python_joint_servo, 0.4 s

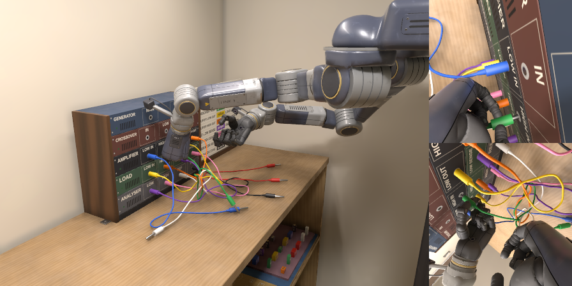R joints 31 48 -74 78 115 -46 99, 519 92 1050, 2 91 41, 16 41 -90, 12, tips 17 28 107, 17 66 108, 7 44 74, -10 41 66, -21 39 59. L joints -37 81 95 79 -55 -73 73, 639 175 969, 61 -63 -47, 8 -54 84, 1, tips 17 -35 105, 18 -57 108, 6 -45 63, -10 -43 56, -22 -42 50. Torso joints 614. Base. Camera -133 907 1311, 61 -74 -28, -78 -63 -1
right.servo_j([0.544, 0.846, -1.291, 1.367, 2.011, -0.811, 1.731])
right.gripper.move(0.012)
right.move_thumb(0.017, 0.028, 0.107)
right.move_index(0.017, 0.066, 0.108)
right.move_middle(0.007, 0.044, 0.074)
right.move_ring(-0.010, 0.041, 0.066)
right.move_little(-0.021, 0.039, 0.059)
left.servo_j([-0.639, 1.413, 1.656, 1.386, -0.955, -1.276, 1.266])
left.gripper.move(0.001)
left.move_thumb(0.017, -0.035, 0.105)
left.move_index(0.018, -0.057, 0.108)
left.move_middle(0.006, -0.045, 0.063)
left.move_ring(-0.010, -0.043, 0.056)
left.move_little(-0.022, -0.042, 0.050)
torso.move(0.614)
base.move(0.000, 0.000, 0.000)

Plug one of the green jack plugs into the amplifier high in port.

right.servo_j([0.537, 0.847, -1.287, 1.356, 2.016, -0.814, 1.726])
right.gripper.move(0.013)
right.move_thumb(0.017, 0.027, 0.106)
right.move_middle(0.006, 0.044, 0.073)
left.servo_j([-0.590, 1.412, 1.639, 1.295, -0.966, -1.254, 1.307])
left.gripper.move(0.000)
left.move_thumb(0.020, -0.051, 0.096)
left.move_index(0.023, -0.039, 0.096)
